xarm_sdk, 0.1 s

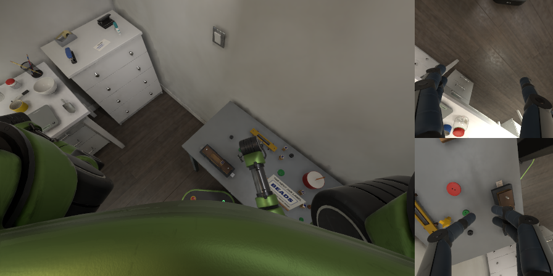R 364 -181 168, -5 12 -99, -61 79 12, 28, tips 0 -23 146, 12 21 147, -12 22 147. L 251 742 262, 0 0 -100, -100 0 0, 126, tips 0 75 145, 12 -74 147, -12 -74 147. Base. Camera 90 7 1029, 39 3 -92, 8 -100 0
right.set_servo_cartesian([363.7, -180.8, 167.6, 172.9, 1.8, -142.6])
right.set_gripper_position(188)
right.move_thumb(0.0, -23.2, 145.6)
right.move_index(11.5, 21.3, 146.8)
right.move_middle(-11.5, 22.1, 146.9)
left.set_servo_cartesian([250.9, 741.6, 262.2, 179.9, -0.1, -90.0])
left.set_gripper_position(850)
left.move_thumb(0.0, 75.2, 145.4)
left.move_index(11.5, -74.1, 146.5)
left.move_middle(-11.5, -74.1, 146.5)
base.move(0.0, 0.0, 0.0)

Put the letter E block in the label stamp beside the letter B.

right.set_servo_cartesian([353.9, -258.9, 166.3, 170.5, 1.5, -170.0])
right.set_gripper_position(187)
right.move_thumb(0.0, -22.8, 145.5)
right.move_index(11.5, 21.7, 146.9)
right.move_middle(-11.5, 22.5, 146.8)
left.set_servo_cartesian([250.7, 741.7, 262.2, 180.0, -0.1, -90.0])
